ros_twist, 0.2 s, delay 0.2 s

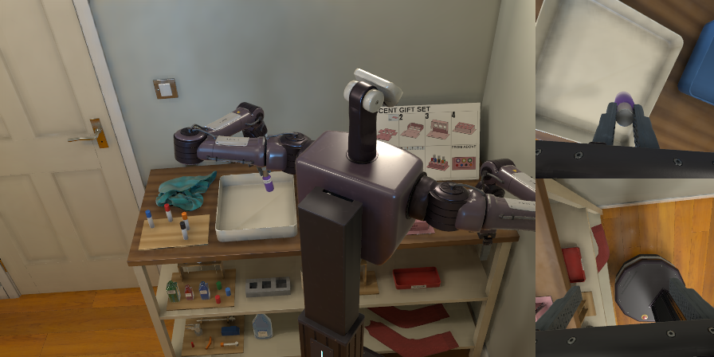R 359 -256 145, 0 0 -100, -81 -58 -1, 110. L 259 498 208, 20 6 -98, 81 -56 13, 19. Base. Camera -945 -507 1440, 60 50 -63, 58 -81 -9

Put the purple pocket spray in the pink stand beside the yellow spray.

right_twist: {linear: {x: 0.000, y: 0.000, z: 0.000}, angular: {x: 0.00, y: 0.00, z: 0.00}}
right_gripper: {position: 0.110}
left_twist: {linear: {x: 0.106, y: -0.213, z: -0.021}, angular: {x: -0.04, y: -0.10, z: -0.15}}
left_gripper: {position: 0.011}
cmd_vel: {linear: {x: 0.000, y: 0.000}, angular: {z: 0.00}}
